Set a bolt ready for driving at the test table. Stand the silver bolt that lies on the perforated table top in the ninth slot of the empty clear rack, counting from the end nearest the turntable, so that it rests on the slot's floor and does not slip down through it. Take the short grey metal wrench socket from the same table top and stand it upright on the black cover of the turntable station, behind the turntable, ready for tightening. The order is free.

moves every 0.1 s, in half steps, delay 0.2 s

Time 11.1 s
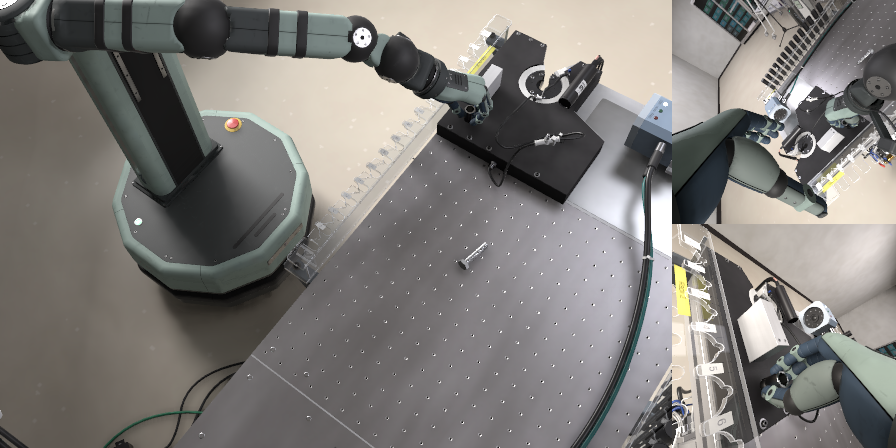C561 R536761448516599501599484500012t513525605i518551605m503549606r490544603e436698444 L524705478500600500421500561081t513510603i518411604m503411605r489410602e463638548

Rt500499500i500501500m500501500
Rt500497500i500503500m500503500r500504500
Rt500494500i500508500m500509500r500508500
Rt500491500i500511500m500512500r500513500
Rt500494500r500515500
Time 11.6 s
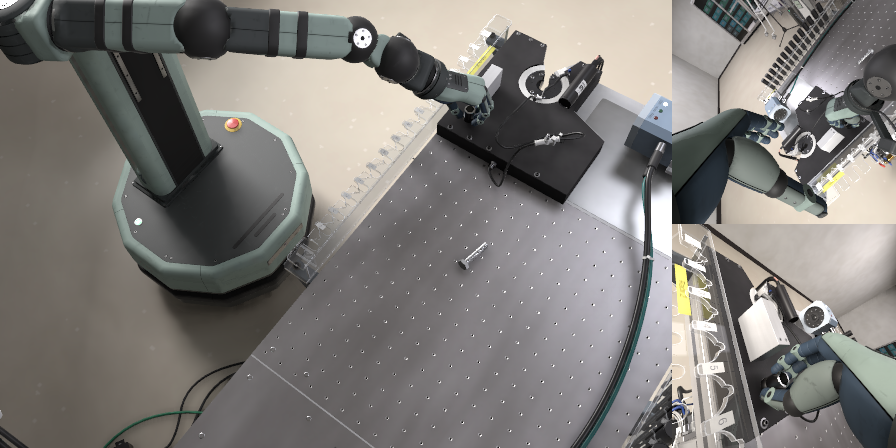C561 R536762448516599501599484500020t513521605i518555605m503553606r490548602e436698444 L524705478500600500421500561081t513510603i518411604m503411605r489410602e463638548

Rm500506499
Ri500501500
hold
hold
hold
R496486499
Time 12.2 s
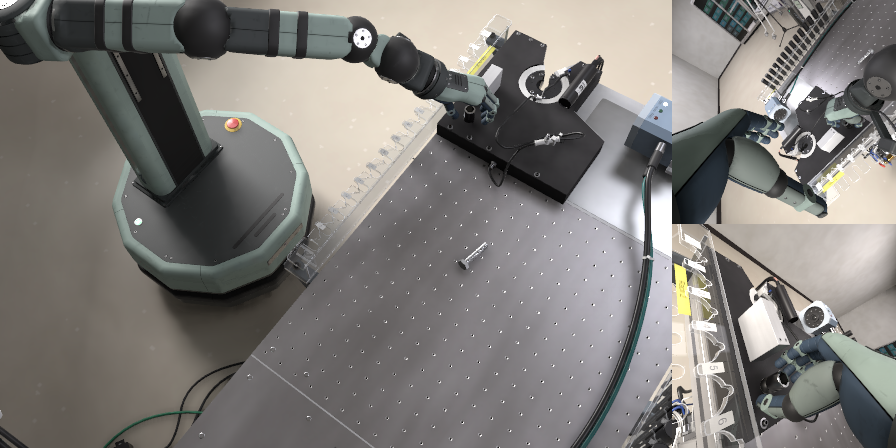C561 R536762448516599501599484500035t513515605i518563605m503564605r490563603e436698444 L524705478500600500421500561081t513510603i518411604m503411605r489410602e463638548

R496472499
R494460501
R494454501
R496452499
R496458499
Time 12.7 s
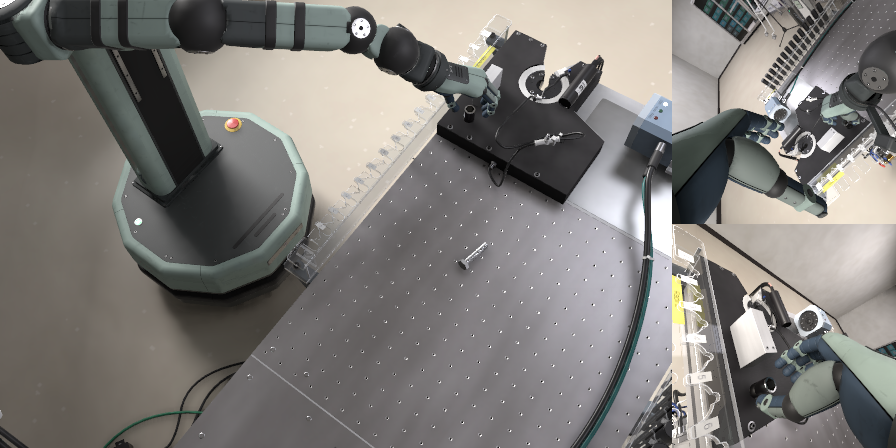C561 R536754448516599501599484500035t513515605i518563605m503564605r490563603e435692443 L524705478500600500421500561081t513510603i518411604m503411605r489410602e463638548

R496474499
hold
hold
hold
hold
Rt500497501i499504501m500496499r500499499
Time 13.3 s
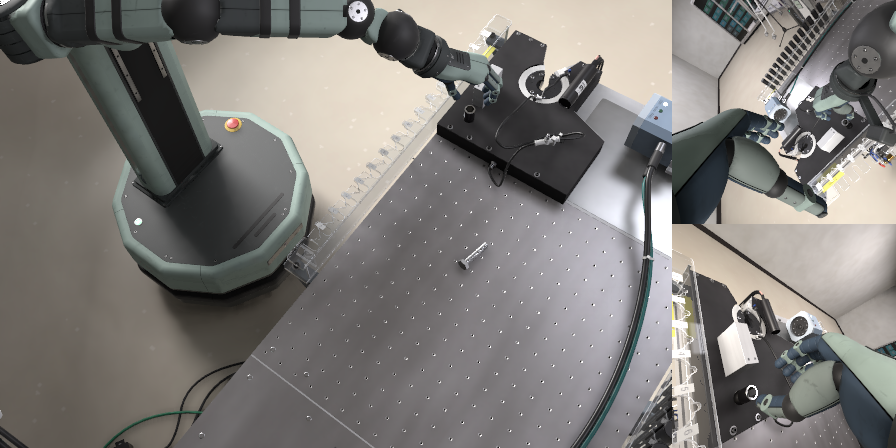C561 R536749448516599501599484500035t513515605i518563605m503564605r490563603e434689443 L524705478500600500421500561081t513510603i518411604m503411605r489410602e463638548

Rt500490501i498512501m501483489r500489495
Rt500481500i496521500m501477476r501474480
Rt500478498i496521497m502478463r502472464
Rt500483498i497514497m501488472r501482461
Ri498506498m500496482r500495474
Rm501499493r501499489
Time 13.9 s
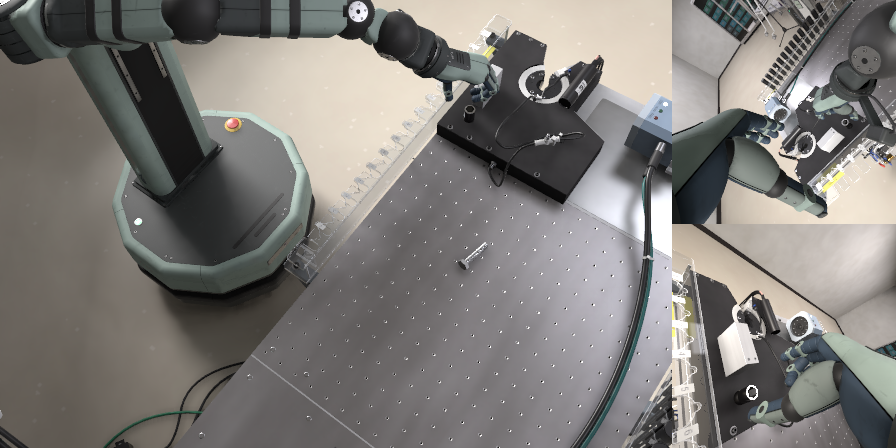C561 R536749448516599501599484500053t513496605i514585605m504538575r490535575e434689443 L524705478500600500421500561081t513510603i518411604m503411605r489410602e463638548

Rm500500496r500500495
hold
R495496497500502498500t500506501i500498501r500501498
R492486483503506493500t500508500i500495502
R486478466505510487500t500511496i500491500
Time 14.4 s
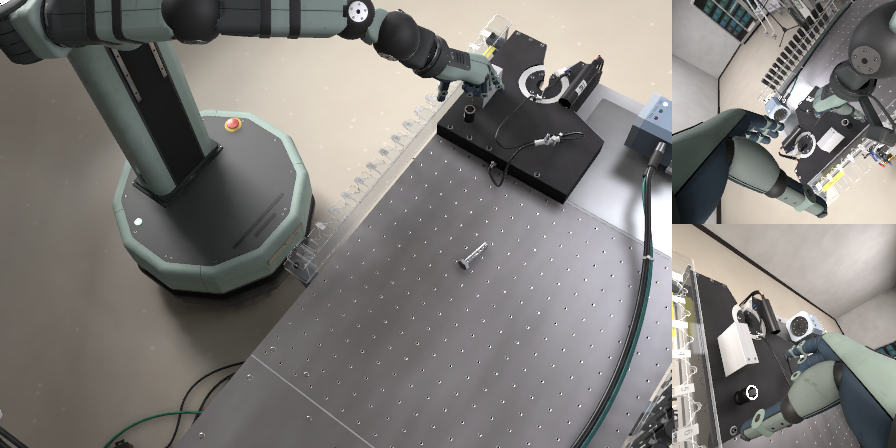C561 R536749448516599501599484500060t513490603i513589604m505536563r491533556e434689443 L524705478500600500421500561081t513510603i518411604m503411605r489410602e463638548

R481474453509516477500t500512490i500490495e474474432
R479474443512522471500t500512487i500489490e467482421
R480478441515526468500t500510490i500491487
R484482440518528469500t499504495i500491491
R487484435518528473500t500503498i500497495
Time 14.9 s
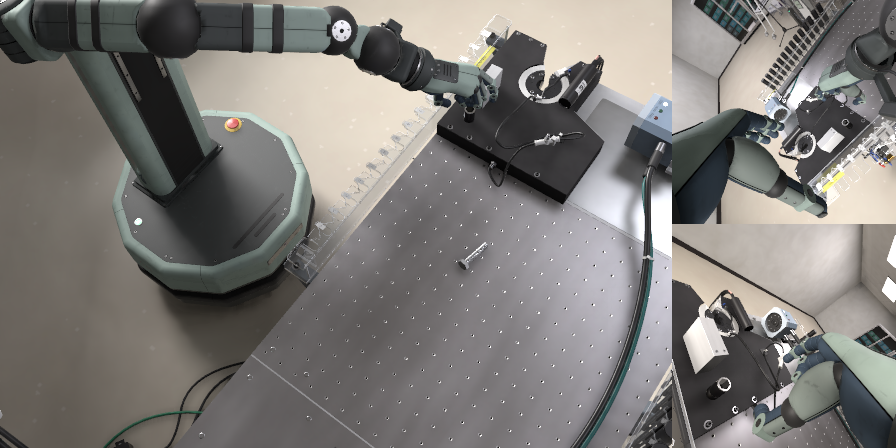C561 R534743437535594504593466483034t513508594i513574598m505536563r491534555e427682425 L524705478500600500421500561081t513510603i518411604m503411605r489410602e463638548

R488486431519528477500t500502499i500501500
R491490424521528483500t500501500i500499500
R496490421522530491500
R499492426526530498500
R499496433529530501500
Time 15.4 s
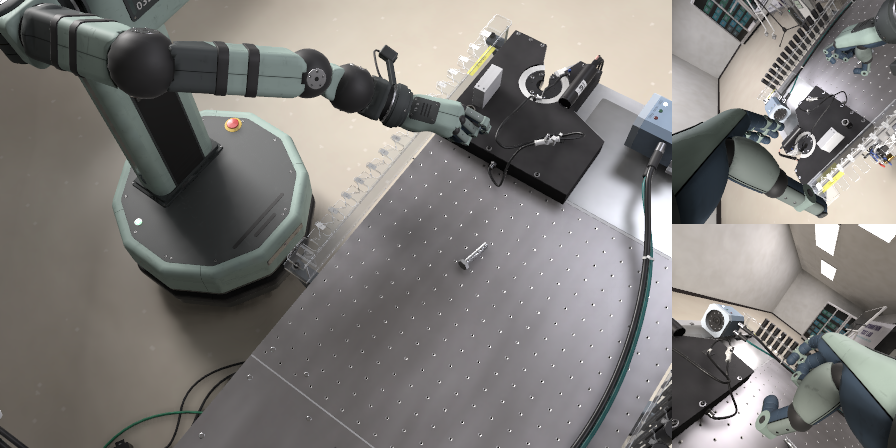C561 R532739417556583508575454452028t513512591i513568592m505536563r491534555e421685415 L524705478500600500421500561081t513510603i518411604m503411605r489410602e463638549

R500496436533530501500
R498500437534528498500
R495502435533526499500
R495502433528522498500
R494498438520516497500
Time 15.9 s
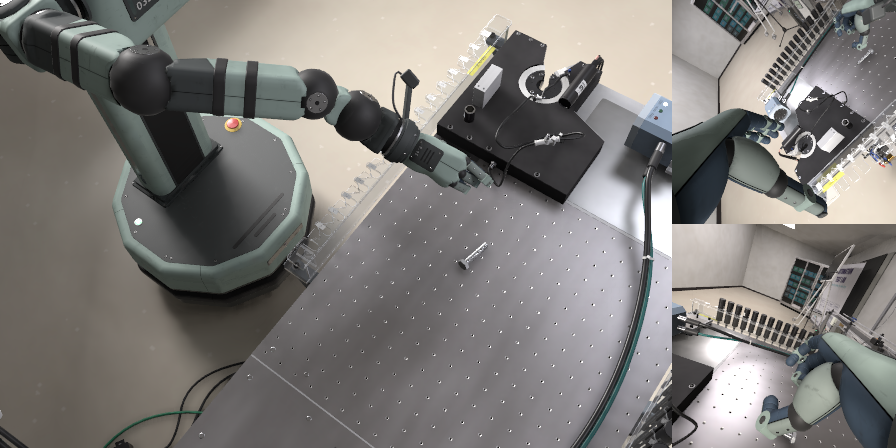C561 R533738399559579517557474422027t513512591i513567592m505536563r491534555e421690413 L524705478500600500421500561081t513510603i518411604m503411605r489410602e463638549

R491496443510510498500
R492496467504504499500
hold
R496496501
hold
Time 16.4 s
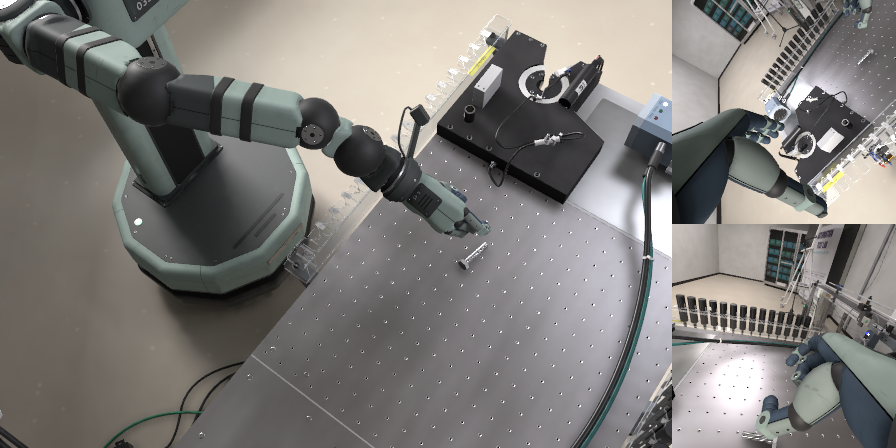C561 R532738385562576521548484414027t513512591i513567592m505536563r491534555e422694413 L524705478500600500421500561081t513510603i518411604m503411605r489410602e463638549

R496498501
hold
hold
R497500503
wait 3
R496502501 L496502501
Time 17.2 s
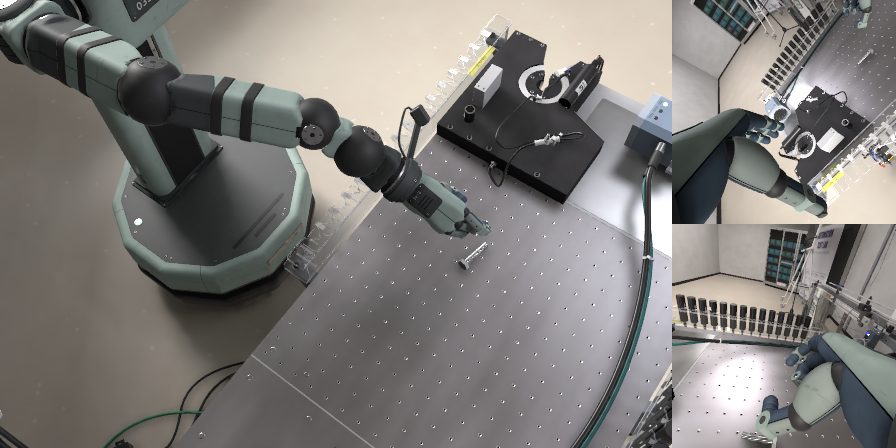C561 R532738385562576521548484414027t513512591i513567592m505536563r491534555e422694413 L524705478500600500421500561081t513510603i518411604m503411605r489410602e463638549

R496512501e505524505 L496512501e505518497
R496526501e505538503 L498528500e503534495
R496540501e503548503 L498540500e503542495
R498550499e505552505 L498548499e507544494
R496550499e505550505 L498548499e507544494
R496542501e503546503 L498544500e505542495
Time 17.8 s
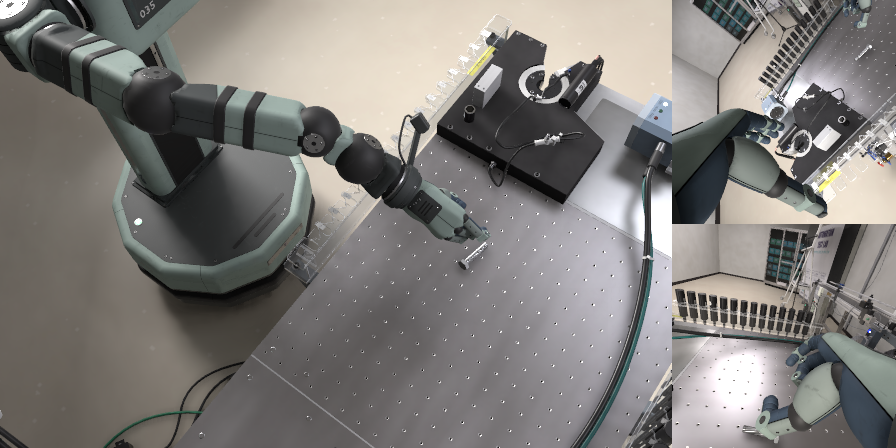C561 R532746385562576521548484414027t513512591i513567592m505536563r491534555e422703413 L524712478500600500421500561081t513510603i518411604m503411605r489410602e463646549

R497536503e503544503 L497538503e503540497
R496534501e503544503 L496534501e503540497
R496536501e503544503 L498534499e503540495
R496536501e503542503 L498536500e503540495
R496536501e503540505 L498536500e503540495
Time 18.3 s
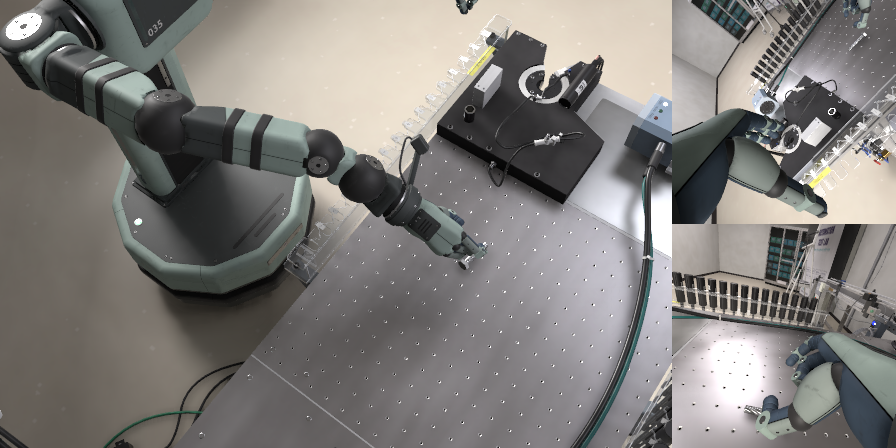C561 R532758385562576520548484414027t513512591i513567592m505536563r491534555e422715413 L524725478500600500421500561081t513510603i518411604m503411605r489410602e464658549

R496530501e503540505 L498532500e501540496
R496520501e503534503 L498520500e497536497
L496506501
hold
hold
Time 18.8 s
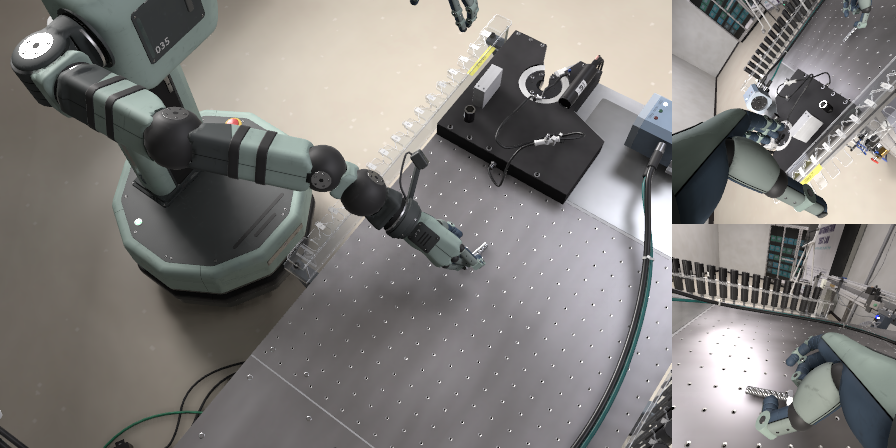C561 R532766385562576521548484414027t513512591i513567592m505536563r491534555e422723413 L524733478500600500421500561081t513510603i518411604m503411605r489410602e463667549

hold
hold
R499516502t500502500i500498500
R500532502t501505500i501495500
R502534501501500498500i501495500
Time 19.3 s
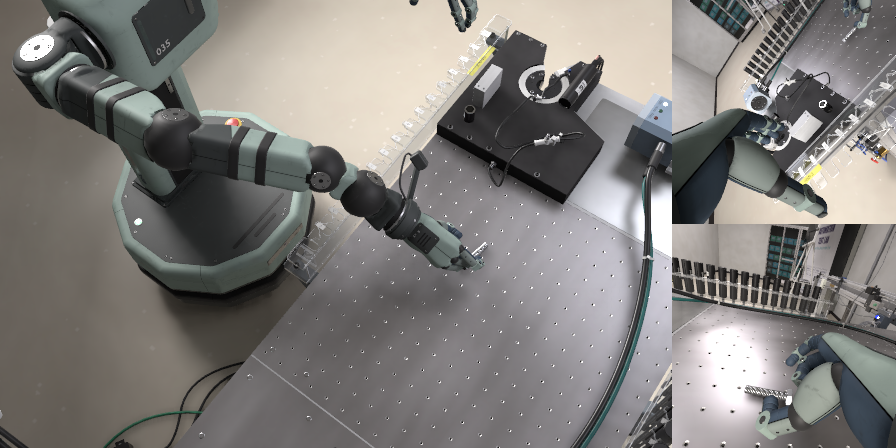C561 R532766385562576520548484414027t513512591i513567592m505536563r491534555e422723413 L524733478500600500421500561081t513510603i518411604m503411605r489410602e463666549

R503526503i501495500
R503520503i500495500
R501518504
R499518504t500502500
R499518504t500503500
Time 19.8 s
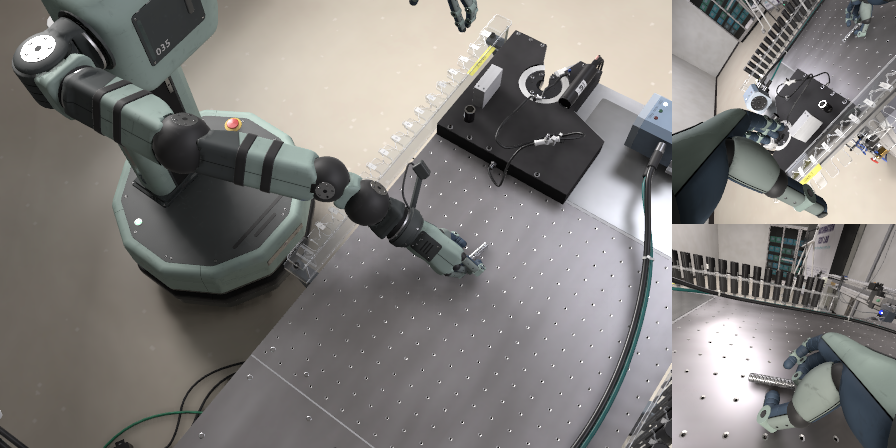C561 R534773385563575520547483414018t514517591i514560592m505536561r491534555e424728416 L524733478500600500421500561081t513510603i518411604m503411605r489410602e463666549

hold
Rt500501499i501497499m500500502
R497514505t500502498i501495498m500500501r500500499
R497494505t500499499i500499499m500500502
R497474505t500495500i499506500m500500502r501500500
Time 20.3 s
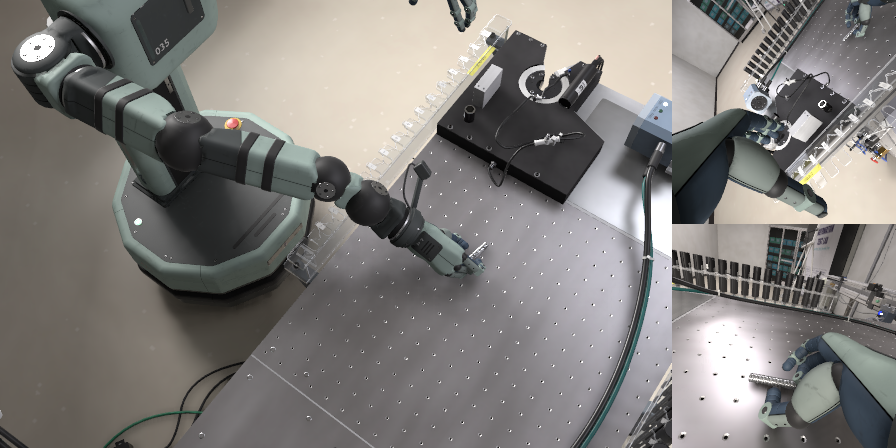C561 R534773385563575520547483414014t514520591i514557592m505537560r491534555e425728416 L524733478500600500421500561081t513510603i518411604m503411605r489410602e463666548

R497462503t499492501i498511501m500500502r500500501 L498498500
R494466501i499510501
R494480501t499496500i499506500
Rt500498500
hold
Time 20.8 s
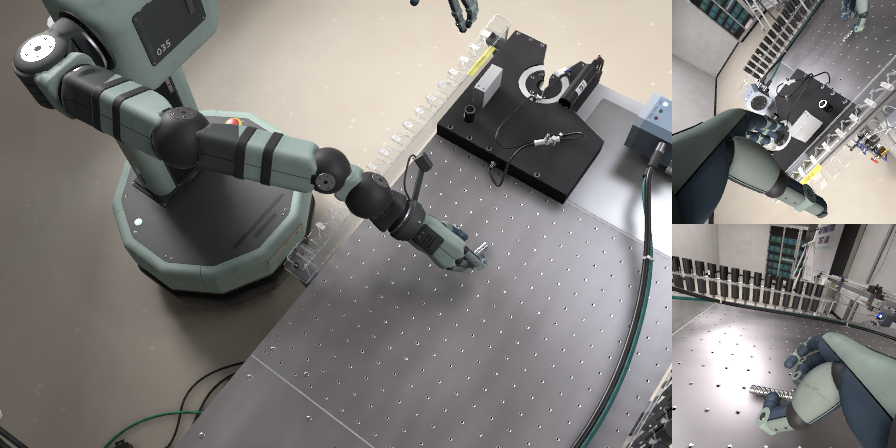C561 R534767386563575521548484414025t513514591i513565592m505537562r492534555e424724415 L524733478500600500421500561081t513510603i518411604m503411605r489410602e463666549

hold
R490502494497490505500t500501500i500498500
R483506488494482510500t501505500i501495500
R480510484492480510500
R482512486492482510500
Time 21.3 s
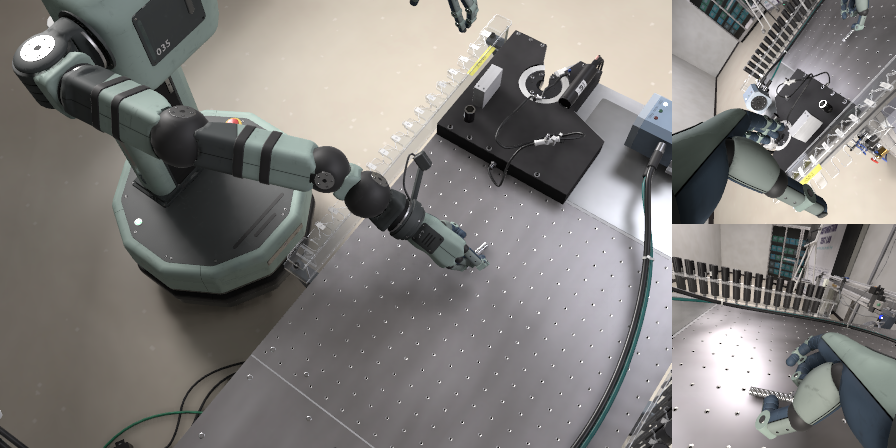C561 R533767385560577523553484416026t513513591i513566591m505537562r491534556e423724415 L524733478500600500421500561081t513510603i518411604m503411605r489410602e463666549

R488520491496486507500t500499500
R493526496t499501499i500496499m500500499r500500498
R496526499498498500500t500499500i500499500m501500500r501500500
R496518501i500499500r501500500
Rt501501501i500502501m500500501r500500501
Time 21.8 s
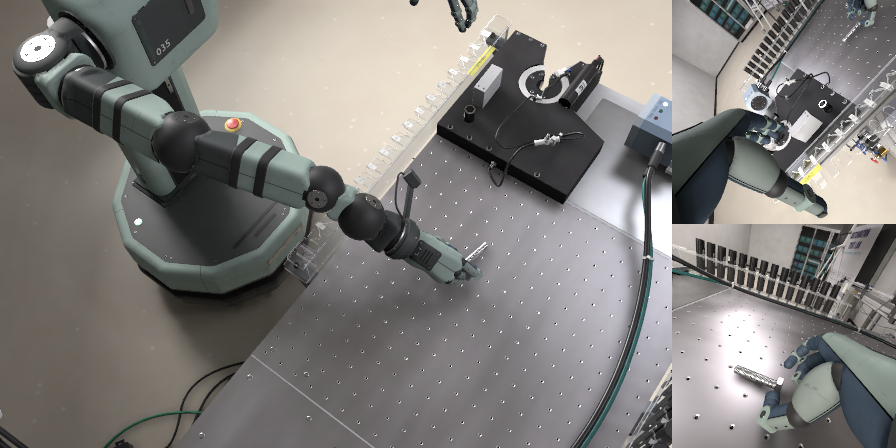C561 R530773382552582526563484424019t513517590i514560591m505537562r491534555e424728415 L524733478500600500421500561081t513510603i518411604m503411605r489410602e463666549

Rt500501500
Ri500501500
hold
Rt499502500i500498500
R499502502t500505500i500495500
R500502502
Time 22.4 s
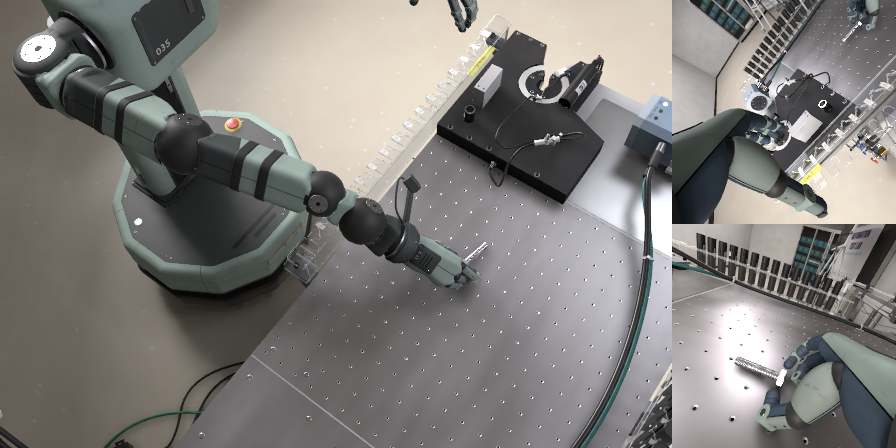C561 R530774382551582526563484424019t514518590i514561591m505537563r492534555e424729415 L524733478500600500421500561081t513510603i518411604m503411605r489410602e463666549

Ri501495500
Ri501495500
R496500501500500500500i501495500
Rt499502500i500495500
Rt499503500i500495500
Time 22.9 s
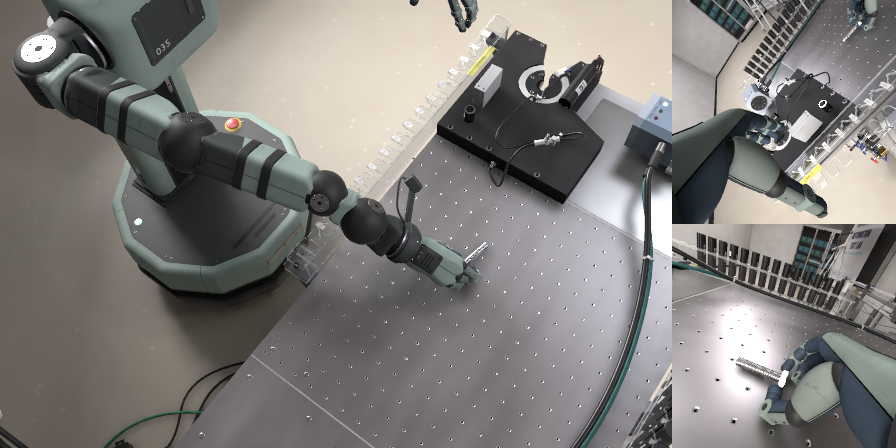C561 R531775382551582526563484424010t515522590i515554592m505537563r492534555e425730417 L524733478500600500421500561081t513510603i518411604m503411605r489410602e463666549

Rt500501501i500499500
Rt500501500i501498499m500500499
Rt500504498i501496497m500500497r500500498
R494500501t500505498i501494497
R482500504499494502500t499504499i500495498m500500497r500500497
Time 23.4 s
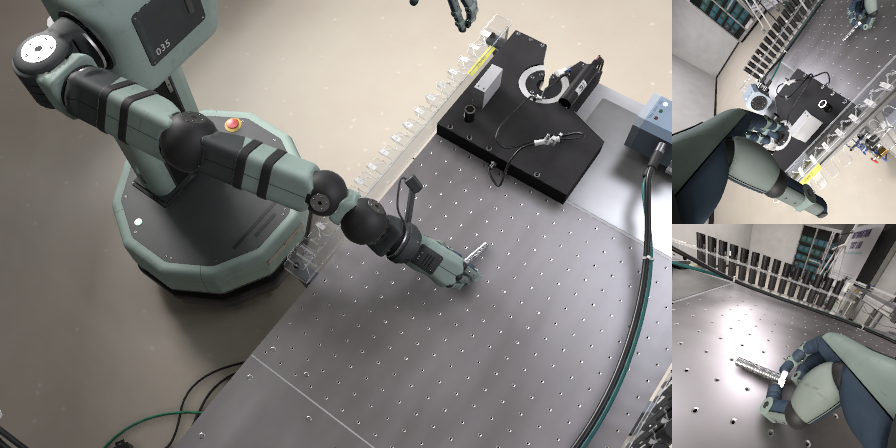C561 R531775382551582526563484424008t515524590i515552592m505537562r492534555e425730417 L524733478500600500421500561081t513510603i518411604m503411605r489410602e463666549

R468498505497488507500t499502500i500496499m500500497
R456498506498486509500r500500498
R451498509496482511500m500500497r500500498
R447500510495478515500t500501499r500500498
R445500511494478518500r500501498
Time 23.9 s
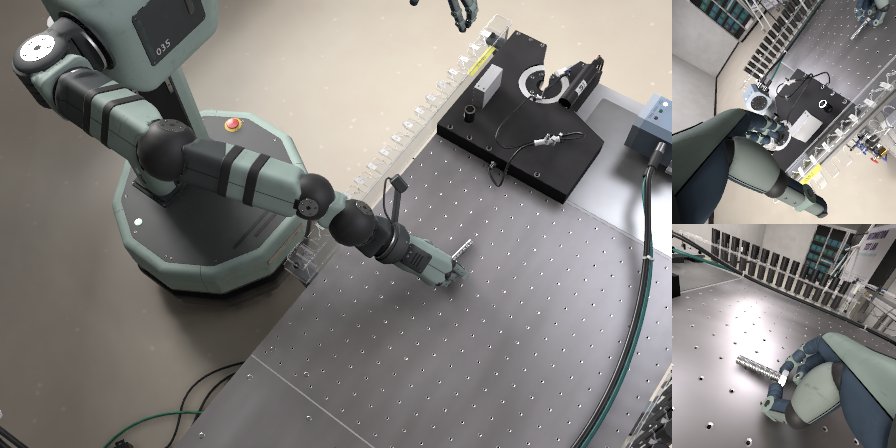C561 R523775383543586529572487432007t515525590i515551592m505537557r492534552e417722407 L524733478500600500421500561081t513510603i518411604m503411605r489410602e463666549

R443500511492478518500
R443500511490476519500
R451500509490478519500
R457500508491482516500
R465500508493486512500
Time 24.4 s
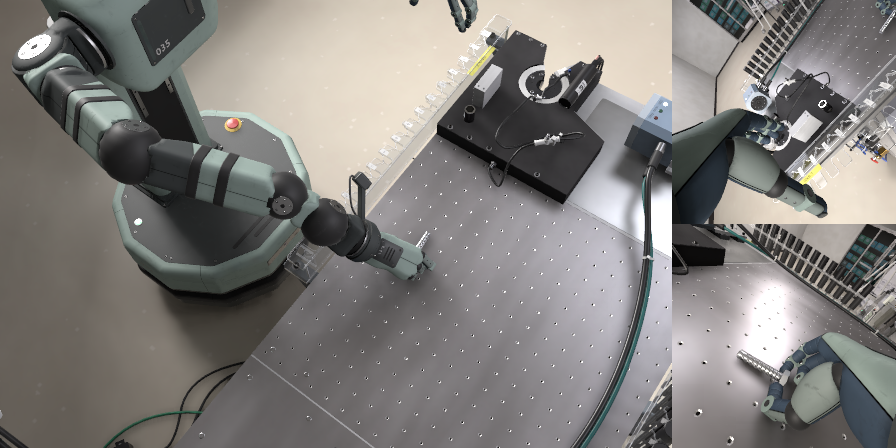C561 R508775386521594528586496450006t515525590i515551592m505537556r492535550e409712402 L524733478500600500421500561081t513510603i518411604m503411605r489410602e463666549

R473500506494488510500
R484500504
hold
Rm500500501
Rt500502500
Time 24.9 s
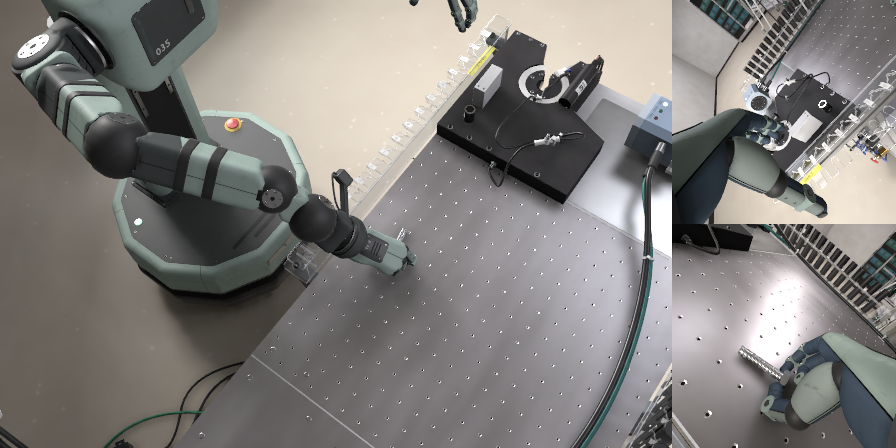C561 R502775387512596525590500457006t515525590i515551591m505537556r492535550e407709402 L524733478500600500421500561081t513510603i518411604m503411605r489410602e463666549

R498498500m500501500
Rt500501500i500499500m500500499
R499496502498500500500t500500499i500501500
R499480502492500502500t500499500
R500462502484502504500t500498500i500501500
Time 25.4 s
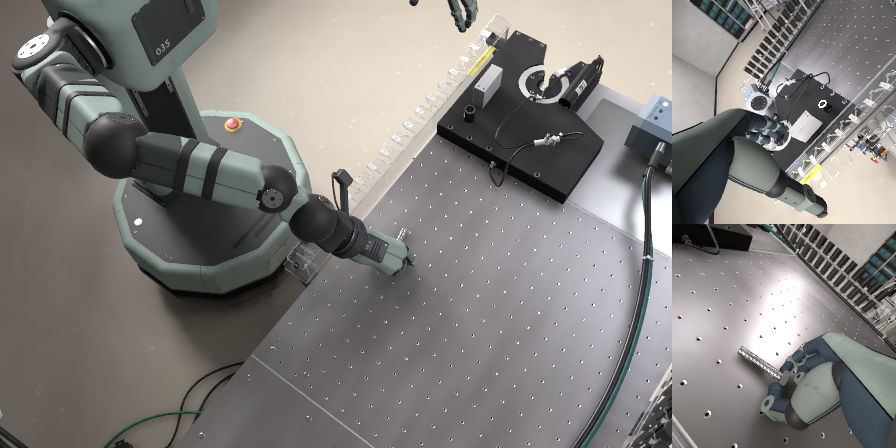C561 R502775387512596525590500457007t515525590i515552592m505537556r492535550e407708402 L524733478500600500421500561081t513510603i518411604m503411605r489410602e463666549

R501456506469502507500t500498500
R502462510458502512500t500496500i500503500
R503468514450502516500t499493501i499508499m500500502r500500502
R504474518449500518500t498491501i498511499m500500504r500499504
R503482520453498525500t499494500m500500505r500499504
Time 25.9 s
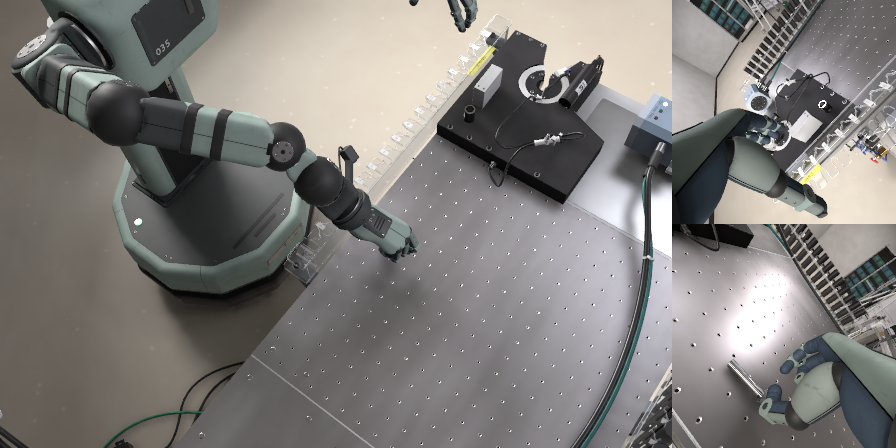C561 R502766388503600494590495457013t515520590i515555592m505537556r492535550e412697413 L524733478500600500421500561081t513510603i518411604m503411605r489410602e463666549

R502492518458498530500t499498499i499505500m500500505r500499503
R503508512469498524500r500500502
R499524506479500517500t500501500
R496520501490500509500r500500501
R496508499497500503500
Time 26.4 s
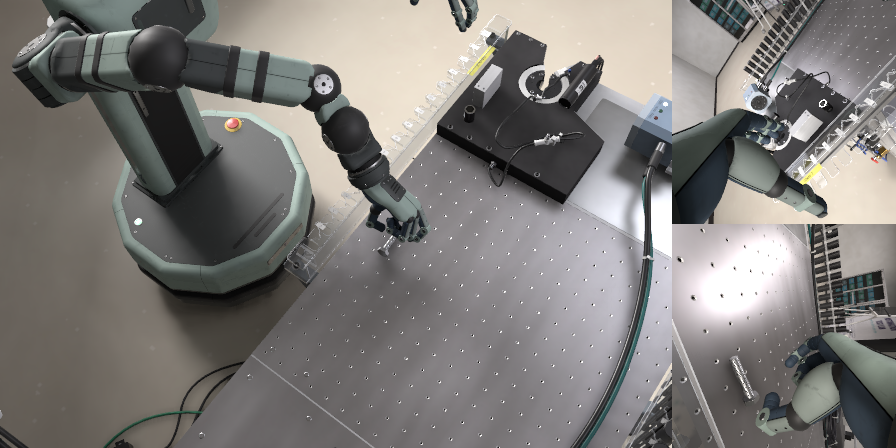C561 R503766390482590460591500460023t513515590i513564591m505537562r492534555e424698431 L524733478500600500421500561081t513510603i518411604m503411605r489410602e463666549

hold
hold
R495504505503508497500t500501500i500498500
R492512510505514495500t500504500i500495500
R490518511505516497500
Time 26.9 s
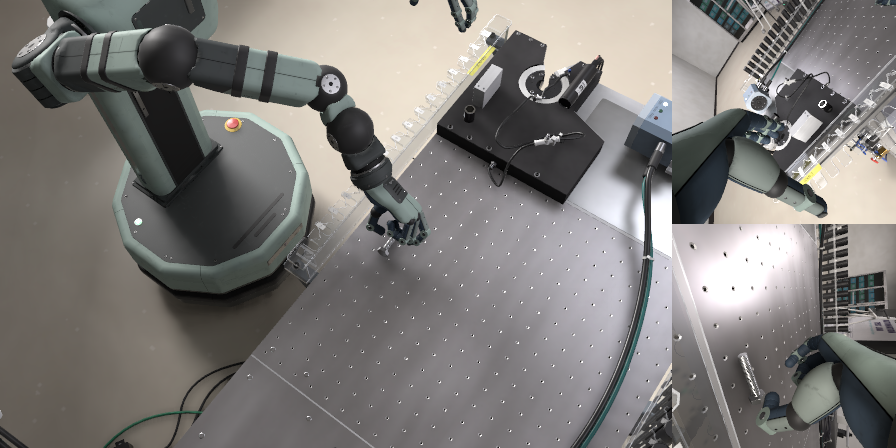C561 R502767391481590460590500457022t514515590i513564591m505537562r492534555e425699432 L524733478500600500421500561081t513510603i518411604m503411605r489410602e463666549

R489524507505516497500i500495500
R491524504505514497500t500503500i500496500
R492522502503510497500
R494520499t500502500
R496514499500502500500t500499500i500499500
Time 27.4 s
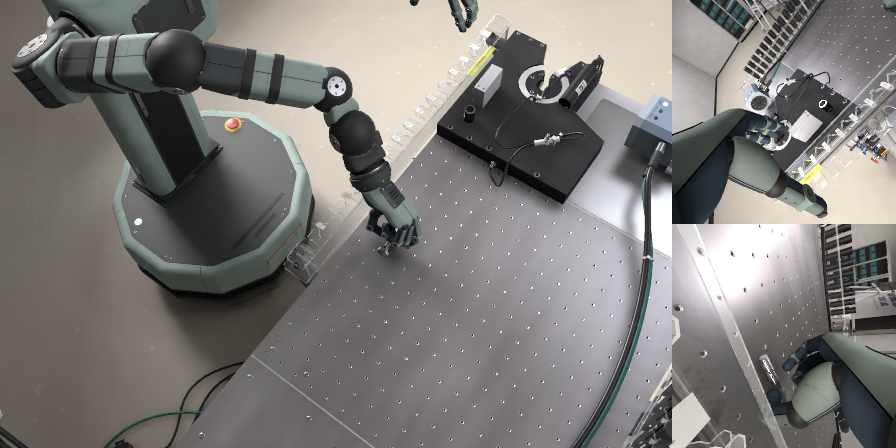C561 R501774393479592467584500446014t514520590i514557591m505537562r492534555e427703432 L524733478500600500421500561081t513510603i518411604m503411605r489410602e463666549

R496506499t500501499i500497499m500500499r500500499
Rt501504499i501494499m500500497r500500497
Ri501494498
Rt501505499m500500497
Ri501497500m500500497r500500498
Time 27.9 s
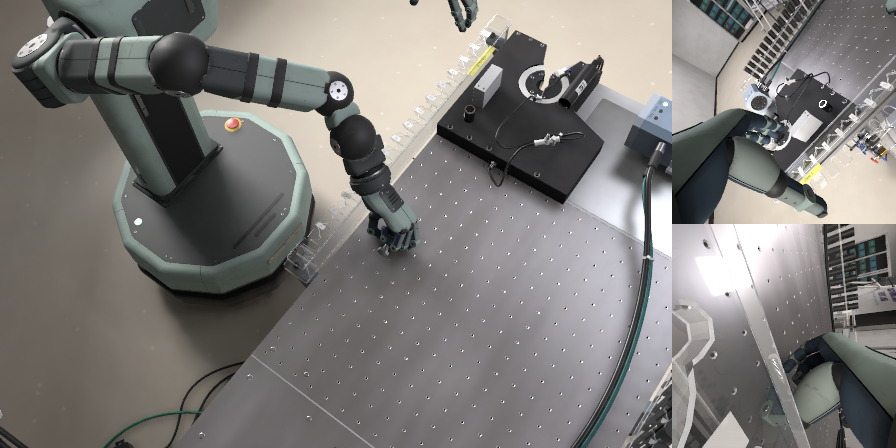C561 R500775392478592467583500445008t514523589i515552590m505537560r492534553e427704432 L524733478500600500421500561081t513510603i518411604m503411605r489410602e463666549

Rt501503500i501497500r500500498
R498504500t500503500i500497500m500500497r500500498
Rt500503500i500496500r500500498
Rt500503500m500500498r500500498
Rt501503499i500496500m500500498r500501498
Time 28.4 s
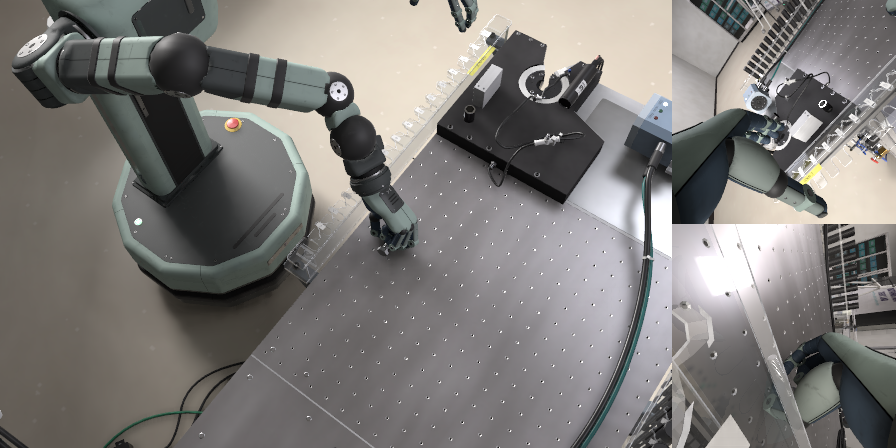C561 R501776392478592467583500445002t514528589i516548589m505537556r492534550e427704432 L524733478500600500421500561081t513510603i518411604m503411605r489410602e463666549

R496506501t501504499r500501498
Rt501504499i501496499m500501498
Rt501504499r500501499
Ri501496499
R494506501r500501499
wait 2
R496502501 L498496499
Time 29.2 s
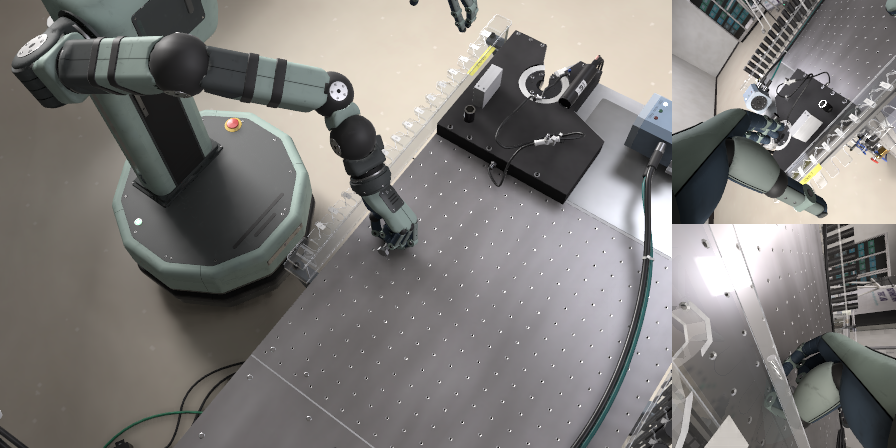C561 R501775392479592467583499445001t515529589i516547590m505538553r492536547e427704432 L524733478500600500421500561081t513510603i518411604m503411605r489410602e463666549

R496494501e502496500 L498488499e503490497
R496482501e502482500 L498476500e503478497
R496466501e502470500 L496464501e503466497
R496454501t500502500i500497500r500500501e502462500 L494454501e501460496
R496446499i500498500m500500502r500500502e500456502 L496446501e499458496
R496448499r500499502e500458502 L498450500e501460496
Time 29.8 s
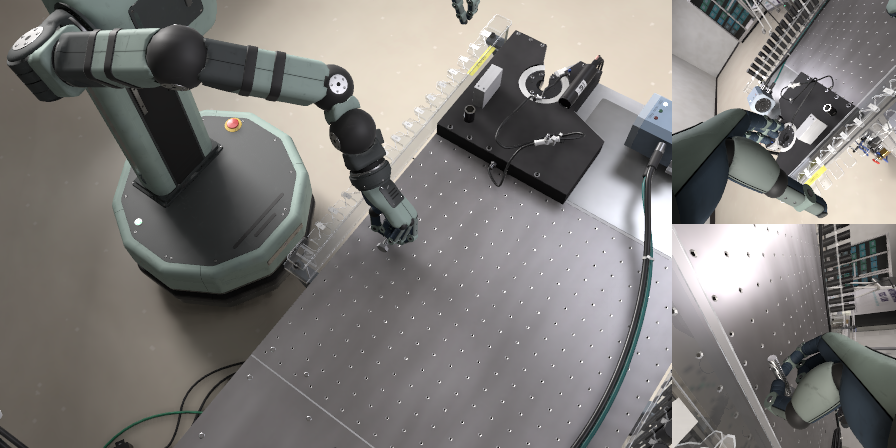C561 R501769393478592467583500445001t515529590i516547591m505538553r492536547e427697432 L524725478500600500421500561081t513510603i518411604m503411605r489410602e463659549

R498456500m500499503r500499502e502464500 L498456499e503460495
R498456500e502464500 L498456499e503460495
R498458499e502464500 L498458499e503460495
R496458499e502464501 L496458501e503460495
R496458501e502464501 L496458501e503462497
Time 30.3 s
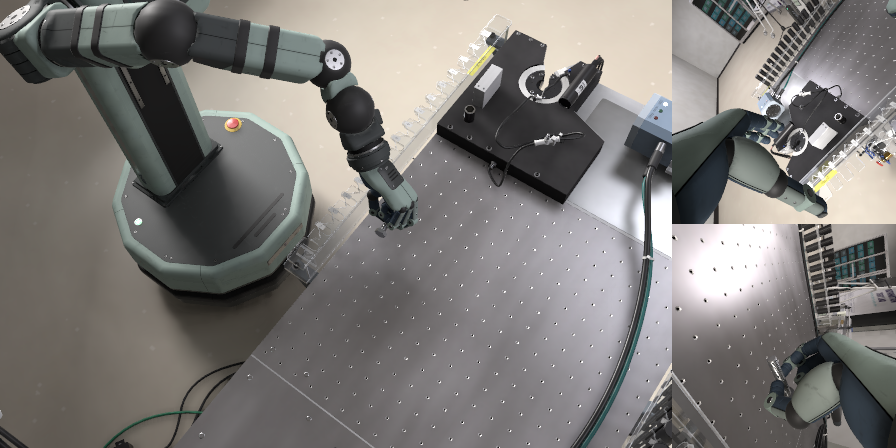C561 R501756392478592467583500445001t514528590i516547591m505537556r492535549e427685432 L524713478500600500421500561081t513510603i518411604m503411605r489410602e462647549

R496458501e502464501 L496458501e503462497
R498458500e502464500 L498458500e503462495
R498458500e502466500 L498460499e503462495
R496460499e502466500 L496460499e505462495
R496460499e502464500 L496460499e503462495
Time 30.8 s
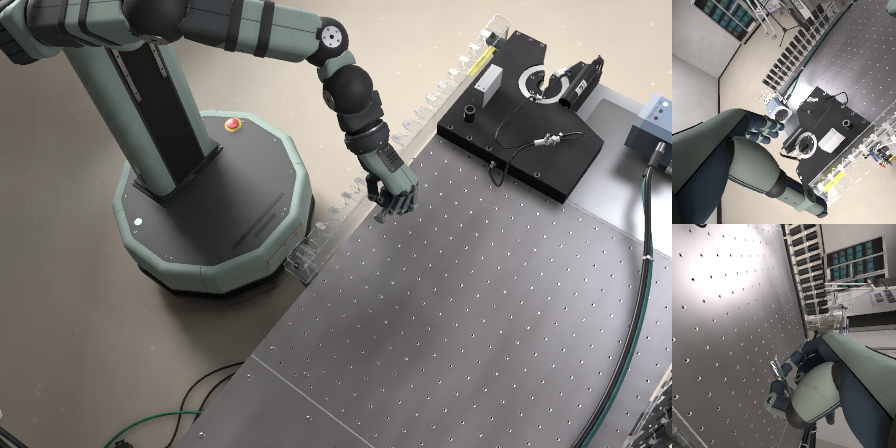C561 R501745393478592467583500445001t514528590i516547591m505537556r492535549e427674433 L525701478500600500421500561081t513510603i518411604m503411605r489410602e462636549

R496458499e502464500 L496458501e503462495
R496460501e502466501 L496460501e503462495
R496462501e504468501 L496462501e505462495
R496468501e504470499 L498468500e507464496
R498478499e504480499 L498478499e509472496
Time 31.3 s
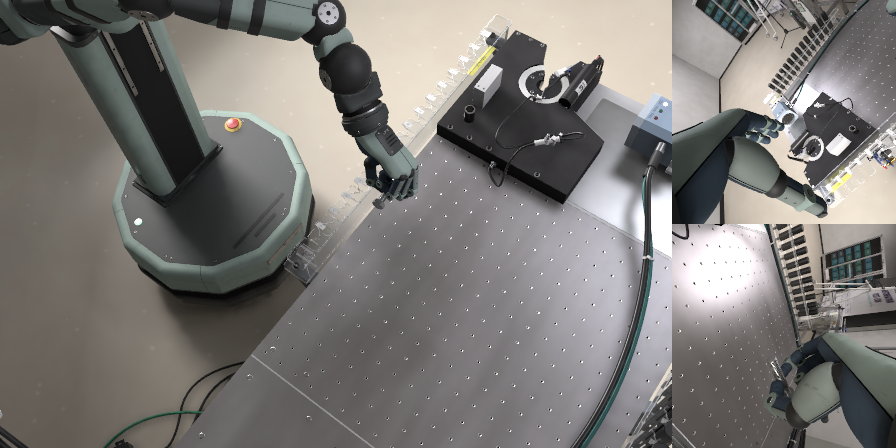C561 R500734393478592467583500445001t514528590i516547591m505537556r492535549e427662432 L524691478500600500421500561081t513510603i518411604m503411605r489410602e462625549

hold
R496498501
hold
hold
hold
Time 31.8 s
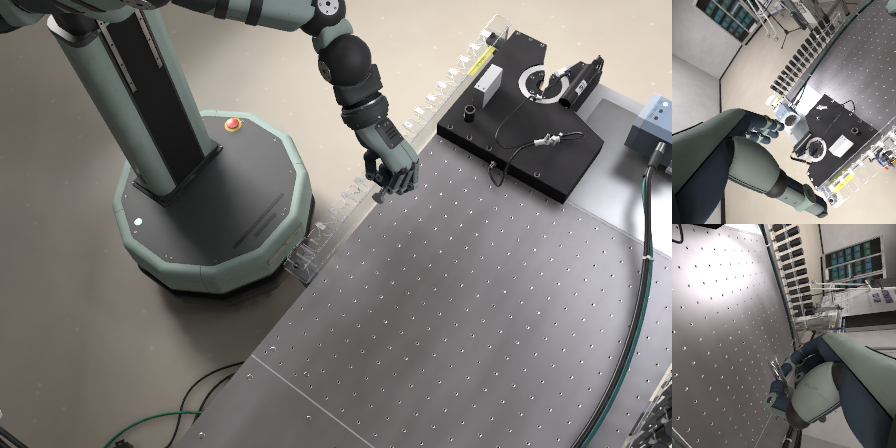C561 R501732393478592467583500445001t514528590i516547591m505537556r492535549e427659432 L525688478500600500421500561081t513510603i518411604m503411605r489410602e463621549

R495492515500500484500 L496496501
R497488531501500469500
R491494543503498458500
R486506553505498452500
R484512555509496451500
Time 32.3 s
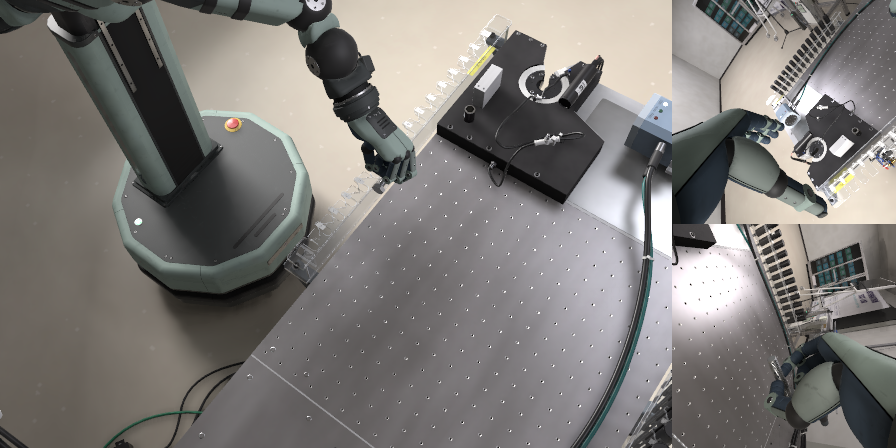C561 R501731399497595468582484445001t514528590i516547591m505537556r492535549e422653428 L524688478500600500421500561081t513510603i518411604m503411605r489410602e463621549

R484516553511496450500
R483520551513496450500
R483524551515494451500
R481526550520496452500
R478528548522496454500
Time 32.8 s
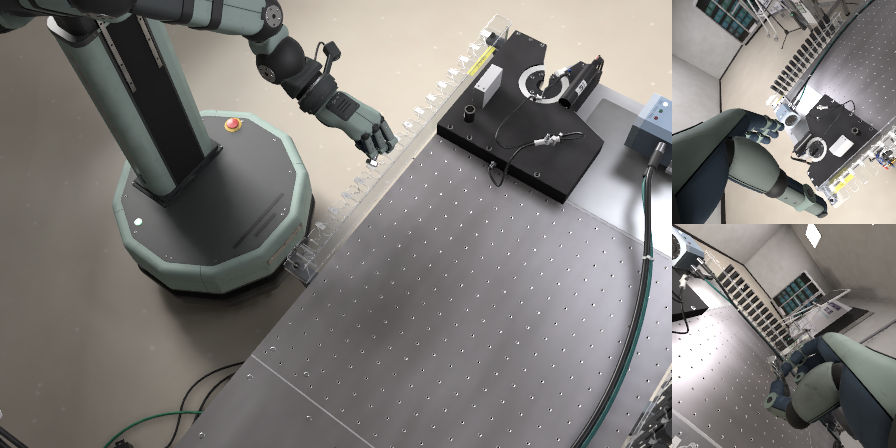C561 R498735414543588479569453444001t514528590i516547591m505537556r492535549e418654420 L524688478500600500421500561081t513510603i518411604m503411605r489410602e463621549

R478528546525500455500t500502499i500497498r500500501
R480532546529504456500
R482532545532510460500
R481530543533516464500t501503499
R482528539534522468500
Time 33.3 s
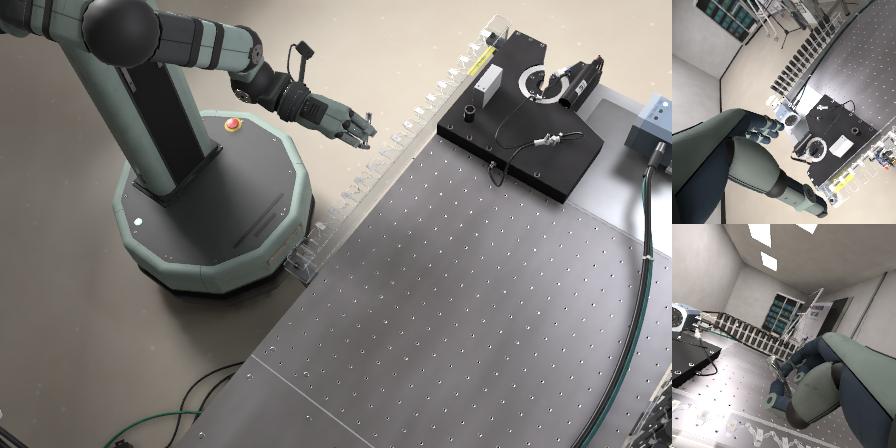C561 R494743428575566497545446429001t514528590i516546591m505537556r492535550e420672413 L524688478500600500421500561081t513510603i518411604m503411605r489410602e463621549

R485528534534528470500i501497498r500500499
R490528527533536474500
R493528524531540476500t500502499i500498499
R495526522530542479500
R497526521528544481500
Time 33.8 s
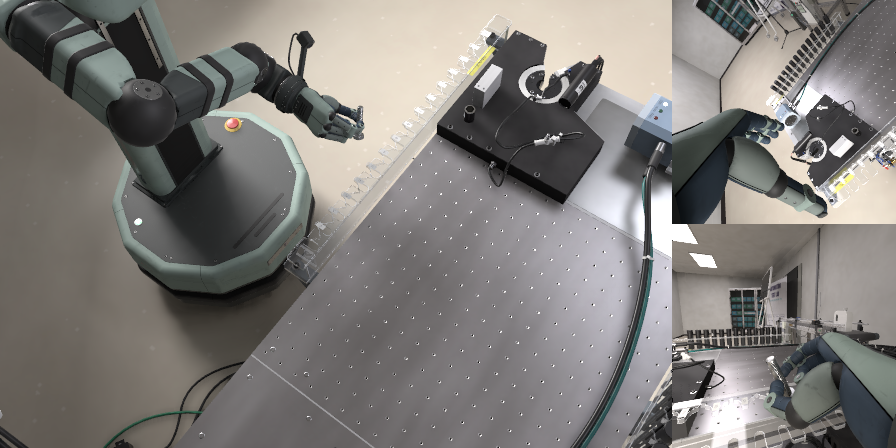C561 R491751436589545490507465407001t515528590i516546590m505537556r492535549e417705410 L524688478500600500421500561081t513510603i518411604m503411605r489410602e463621549

R498528517527546482500r500500501
R501526514523548482500
R506528507521548483500m500500501
R509534504517544484500
R510538500512534489500
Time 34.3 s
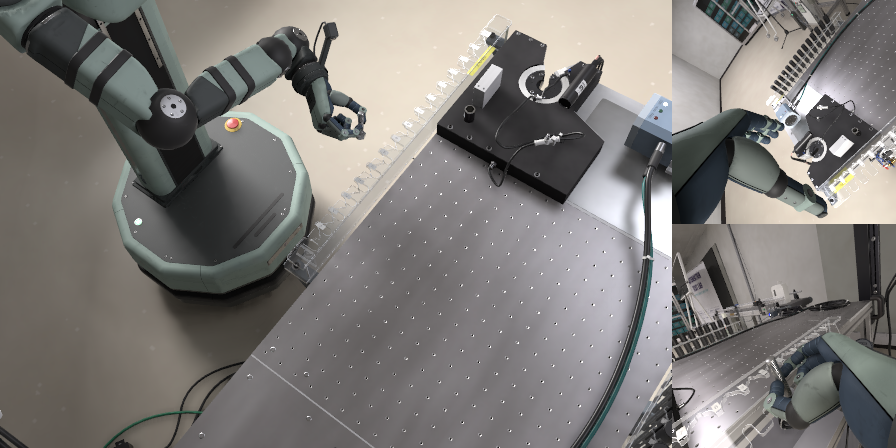C561 R492759439584536460460491409001t514528590i516546591m505537556r492535550e419724426 L524688478500600500421500561081t513510603i518411604m503411605r489410602e463621549

R511536495508522492500
R507522494505510495500t500503499i500497498
Rt501504499i501496498m500501499r500500499
R496498501500500500500t500503499i500497499
R496498501i500498499
